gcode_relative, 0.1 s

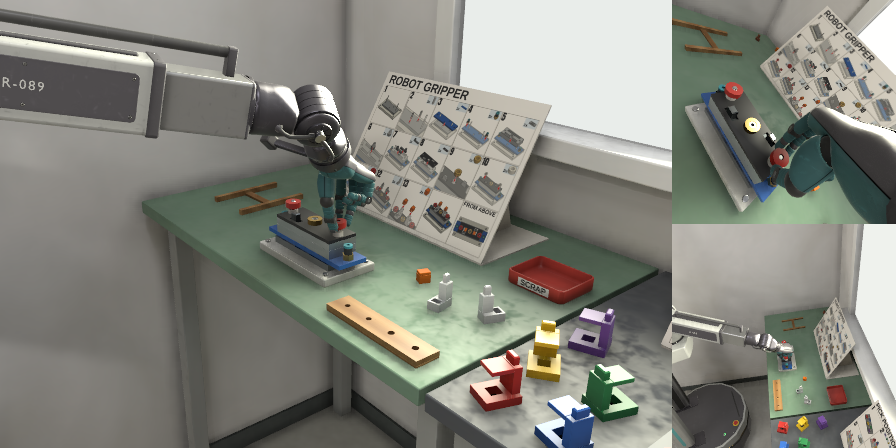R 623 -284 96, -2 1 -100, 99 12 -2, 19, tips 14 30 121, 24 64 123, 6 63 123, -8 29 71, -17 30 62. Base. Camera -257 -904 529, 76 54 -38, 58 -82 0

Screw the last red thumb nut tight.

G91 G1 X0.7 Y0.3 Z0.0 A-0.2 B-0.3 C-10.8 S4.0
M100 (thumb) 0.0 -1.8 0.9
M100 (index) 0.2 1.2 0.1
M100 (middle) 0.5 2.5 0.4
M100 (ring) 0.0 -0.4 -1.1
